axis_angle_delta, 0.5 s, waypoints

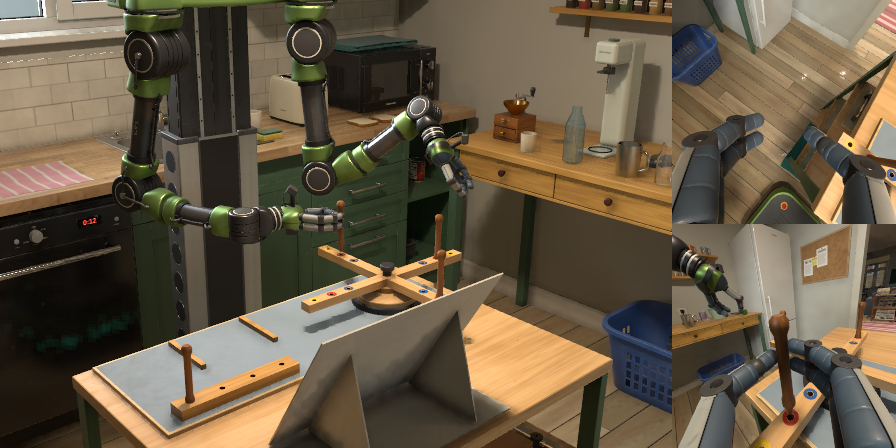R 387 100 172, 64 77 0, 77 -64 -1, 9, tips 0 -14 145, 12 12 146, -12 12 147. L 448 463 201, 45 35 -82, 62 -79 0, 43, tips 0 31 146, 12 -30 146, -12 -30 147. Base. Camera 1964 -978 847, -78 53 -34, 56 83 0

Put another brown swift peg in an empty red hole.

right position: 0.0 0.0 -0.8; gripper: 0.0; thumb: 0.0 0.7 -0.3; index: 0.0 -0.7 -0.2; middle: 0.0 -0.7 -0.2
left position: 0.0 0.0 0.0; gripper: 4.4; thumb: 0.0 0.0 0.0; index: 0.0 0.0 0.0; middle: 0.0 0.0 0.0
